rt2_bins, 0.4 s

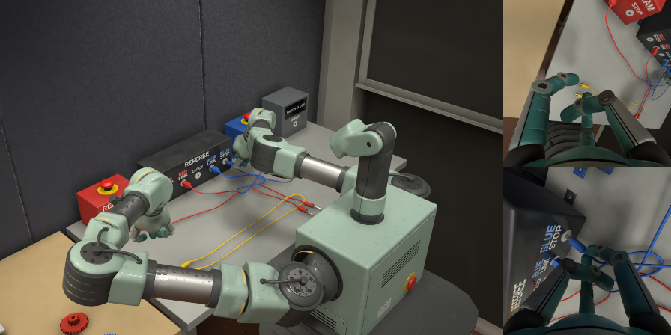R 715 -314 53, 50 0 -87, -87 1 -50, 15, tips 0 29 102, 8 3 147, -9 4 147. L 515 197 166, 44 -25 -87, 75 -43 50, 33, tips 0 -29 102, 20 -11 147, -19 -11 147. Base. Camera -407 819 1027, 58 -62 -53, -73 -68 1

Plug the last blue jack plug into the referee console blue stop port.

0 132 128 128 128 129 128 233 128 128 128 128 130 128 130 128 126 128 128 128 128 128 128 196 128 128 128 128 128 128 128 128 128 128 128 128
